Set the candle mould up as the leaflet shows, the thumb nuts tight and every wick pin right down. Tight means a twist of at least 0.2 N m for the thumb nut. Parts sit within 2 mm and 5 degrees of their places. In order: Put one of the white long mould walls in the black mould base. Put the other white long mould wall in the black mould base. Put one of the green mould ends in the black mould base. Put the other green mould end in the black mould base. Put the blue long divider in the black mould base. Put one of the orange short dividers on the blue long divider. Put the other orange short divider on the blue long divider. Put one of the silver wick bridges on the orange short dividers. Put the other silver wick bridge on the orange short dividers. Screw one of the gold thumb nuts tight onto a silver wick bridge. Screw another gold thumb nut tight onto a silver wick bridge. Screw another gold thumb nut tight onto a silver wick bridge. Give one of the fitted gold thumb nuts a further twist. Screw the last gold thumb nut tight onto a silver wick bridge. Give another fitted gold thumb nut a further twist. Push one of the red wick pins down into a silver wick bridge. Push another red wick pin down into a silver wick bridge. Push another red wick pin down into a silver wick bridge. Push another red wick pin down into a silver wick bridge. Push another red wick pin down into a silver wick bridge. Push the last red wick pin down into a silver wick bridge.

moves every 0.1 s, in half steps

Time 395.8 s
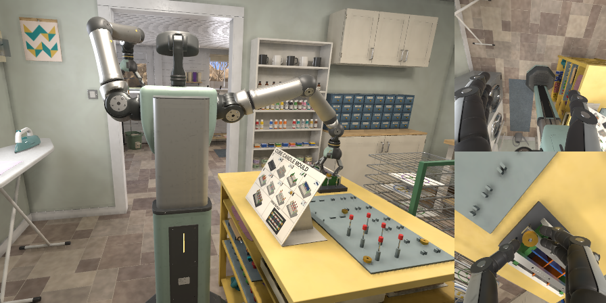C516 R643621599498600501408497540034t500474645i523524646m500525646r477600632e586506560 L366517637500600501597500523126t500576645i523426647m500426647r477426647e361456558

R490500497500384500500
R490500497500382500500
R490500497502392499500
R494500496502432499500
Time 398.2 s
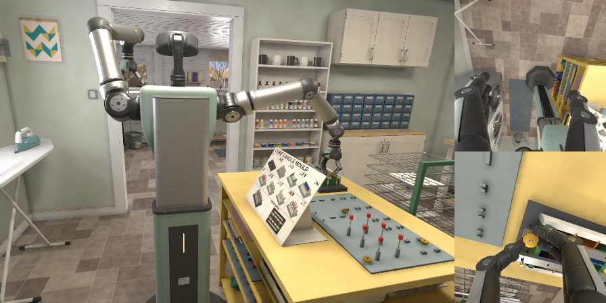C516 R643622598499600502449498586018t500483644i523513645m500519646r477580644e587509557 L366517637500600501597500523126t500576645i523426647m500426647r477426647e361456558

R504498492500604500500
R501498491500606500500
R501500491499604498500
R498498490501604497500
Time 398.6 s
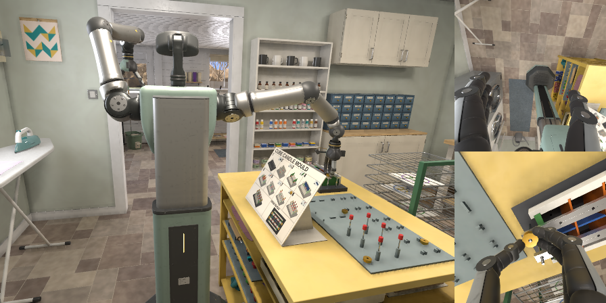C516 R643622596500600502525499597018t500482644i523513645m500518646r477578645e588513552 L366517637500600501597500523126t500576645i523426647m500426647r477426647e361456558

R498498490501606497500
R497500491500606500500
R497500492500598500500
R498500494500562500500
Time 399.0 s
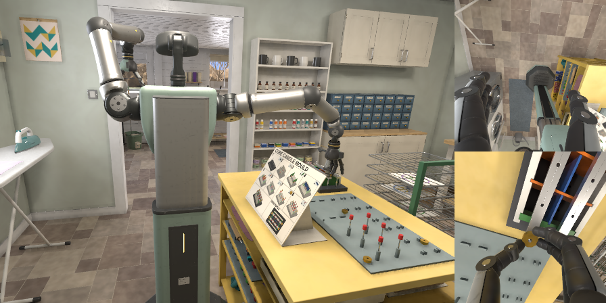C516 R643622595500600501583499556018t500482644i523512645m500517646r477578645e588518548 L366517637500600501597500523126t500576645i523426647m500426647r477426647e361456558

R501498496499522498500
hold
hold
R501500496502498499500t500507498m500494498
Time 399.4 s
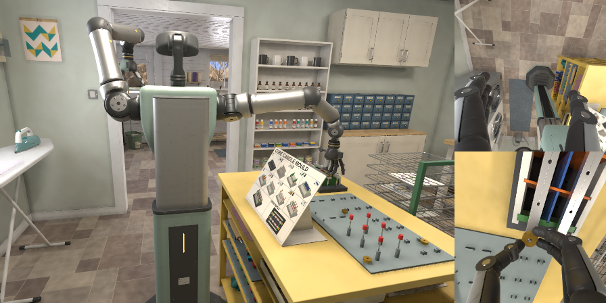C516 R643622595501600501585499552018t500482644i523512645m500517646r477578645e588519547 L366517637500600501597500523126t500576645i523426647m500426647r477426647e361456558

Rt500502500i500499500m500498500
Rt500499500i500501500m500501500
hold
Rt500499500i500501500m500501500
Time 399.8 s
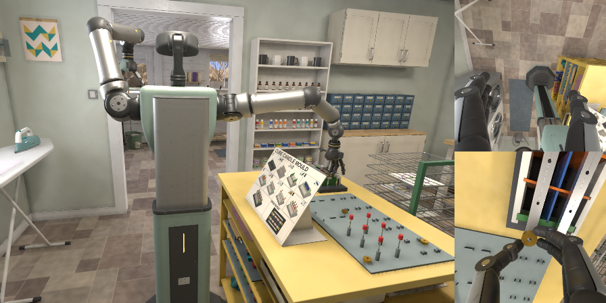C516 R643622595501600501585499552020t500480645i523514645m500518646r477578645e588519547 L366517637500600501597500523126t500576645i523426647m500426647r477426647e361456558

Ri500501500m500502500
Rt500497500i500503500m500504500
R497498497t500493499i500509500m500506500r500508496
Ri500509501r500514492
Rt500495500i500508501r500515491
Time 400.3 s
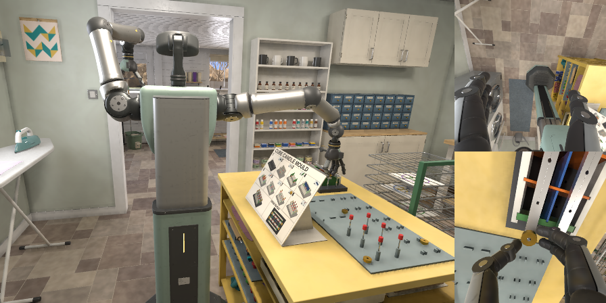C516 R643622595501600501585499552030t500475644i523520645m500523646r477584642e588518547 L366517637500600501597500523126t500576645i523426647m500426647r477426647e361456558

Ri500504501m500502500r500513491
Ri500502501r500512491
Rr500509493
Rr500506495
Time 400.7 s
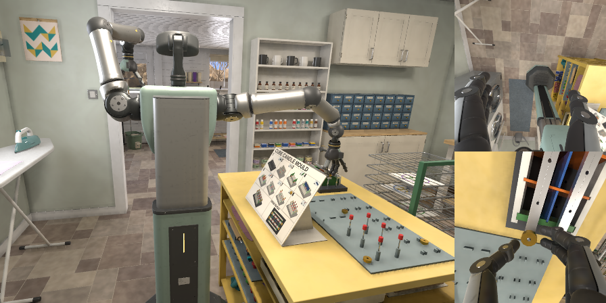C516 R643622595501600501585499553034t500473645i523524646m500525646r477599632e588518547 L366517637500600501597500523126t500576645i523426647m500426647r477426647e361456558

R496496495i500501500
R496480489500492500500
R496464478500482500500r500501499
R496462459500464500500
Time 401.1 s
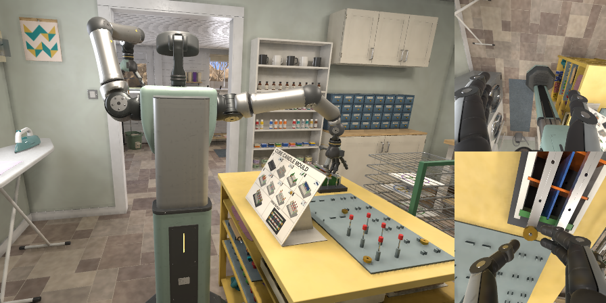C516 R643618593501600501582499558034t500473645i523525646m500525646r477602629e588516545 L366517637500600501597500523126t500576645i523426647m500426647r477426647e361456558

R494472443498448501500
R492484433498438501500e494482489
R493494428498434501500
R495498421498426501500
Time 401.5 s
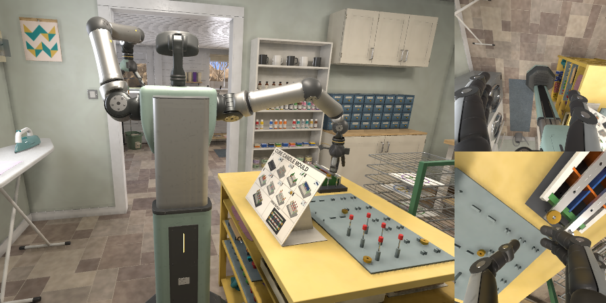C516 R642614580501600501549499587034t500473645i523525646m500525646r477602629e584509537 L366517637500600501597500523126t500576645i523426647m500426647r477426647e361456558

R493498411498418501500
R494498407500414500500
R492498407501414502500
R493500405498412501500
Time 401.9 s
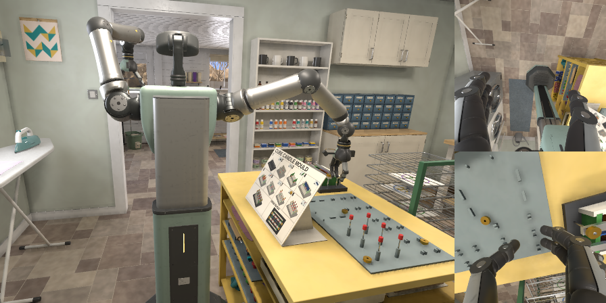C516 R641614561500600501488499599034t500473645i523525646m500525646r477602629e579501530 L366517637500600501597500523126t500576645i523426647m500426647r477426647e361456558

R494500408498414501500
R494500407498412501500
R493502411501416502500
R494516419501426502500
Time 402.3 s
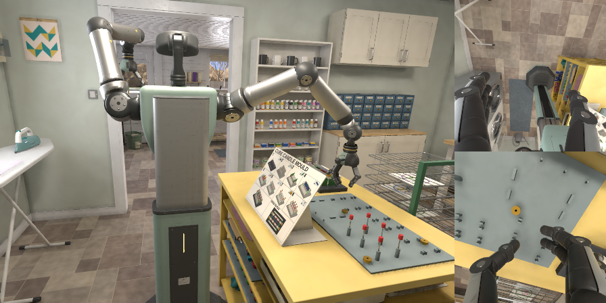C516 R640614542499600500431499573034t500473645i523525646m500525646r477602629e576495528 L366517637500600501597500523126t500576645i523426647m500426647r477426647e361456558

R494534432500438500500
R496550455500456500500
R497556475500476500500
R498550488499490498500
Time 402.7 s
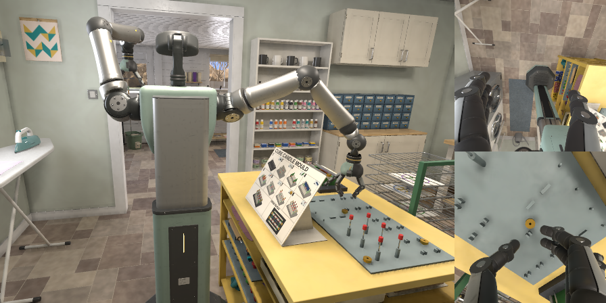C516 R639624532498600500411499546034t500473645i523525646m500525646r477602629e578499528 L366517637500600501597500523126t500576645i523426647m500426647r477426647e361456558

R496538495499496498500
R497520497
hold
hold
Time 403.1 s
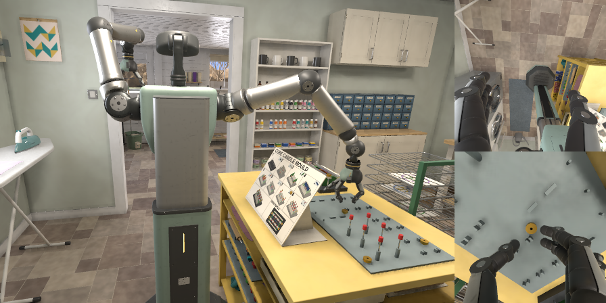C516 R639629531499600500410499544034t500473645i523525646m500525646r477602629e579503528 L366517637500600501597500523126t500576645i523426647m500426647r477426647e361456558

hold
hold
R497520497
R495540498502502499500
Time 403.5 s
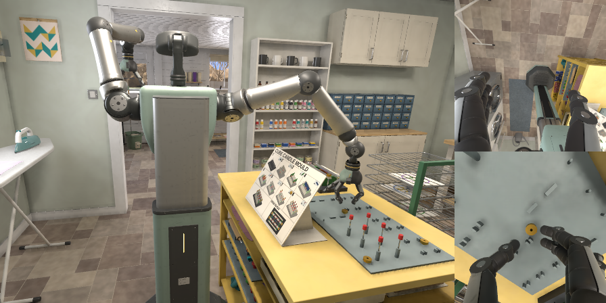C516 R639631531499600500410499544034t500473645i523525646m500525646r477602629e580504528 L366517637500600501597500523126t500576645i523426647m500426647r477426647e361456558

R496552499
R497548499
R497538499
R497524497
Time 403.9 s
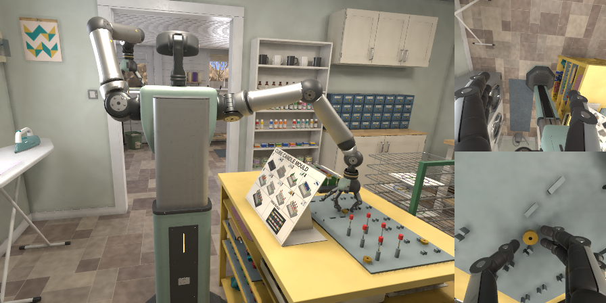C516 R639641532499600501411499545034t500473645i523525646m500525646r477602629e582511528 L366517637500600501597500523126t500576645i523426647m500426647r477426647e361456558

R497512497500500500500
hold
R499500496
hold
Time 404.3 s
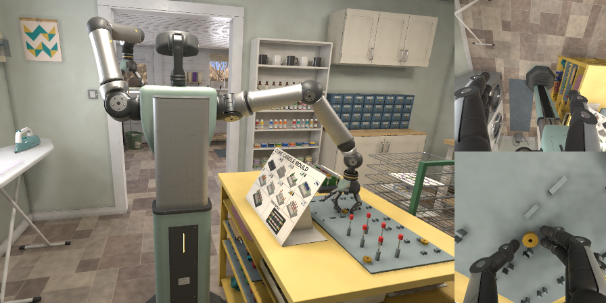C516 R639642532499600501411499545034t500473645i523525646m500525646r477602629e583512528 L366517637500600501597500523126t500576645i523426647m500426647r477426647e361456558

Rt500501500i500499500m500499500
Rt500505500i500495500m500495500
Rt500508500i500492500m500492500
Rt500511500i500489500m500489500
Rt500503500i500498500m500499500r500499501
